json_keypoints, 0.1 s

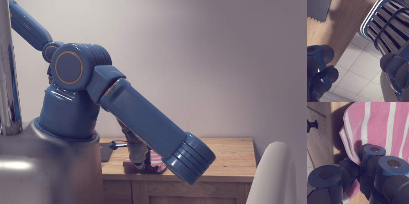R 341 -237 35, 54 1 -84, 84 2 54, 0, tips 0 -6 116, 17 9 120, -17 8 120. L 334 19 183, 0 0 -100, -82 -57 0, 50, tips 0 37 116, 15 -36 118, -15 -35 118. Camera -969 -538 496, 96 19 -19, 18 -98 -5
{"right": {"points": [276.3, -238.4, 135.7, 332.9, -237.5, 29.4, 349.7, -237.1, 40.3], "thumb": [0.0, -6.0, 116.3], "index": [16.7, 8.9, 119.9], "middle": [-17.2, 8.1, 119.7]}, "left": {"points": [333.7, 19.0, 302.5, 305.5, -1.1, 182.4, 362.8, 39.1, 182.6], "thumb": [0.0, 37.1, 116.1], "index": [15.1, -35.6, 117.7], "middle": [-15.1, -35.5, 117.9]}}

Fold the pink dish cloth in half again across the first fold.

{"right": {"points": [281.1, -239.3, 142.6, 334.0, -237.5, 34.5, 351.2, -237.2, 44.7], "thumb": [0.0, 6.1, 107.8], "index": [14.8, -0.7, 114.7], "middle": [-15.1, -1.1, 115.0]}, "left": {"points": [333.9, 19.0, 302.5, 305.7, -1.0, 182.4, 362.8, 39.0, 182.6], "thumb": [0.0, 37.2, 116.0], "index": [15.1, -35.5, 117.8], "middle": [-15.1, -35.6, 117.8]}}
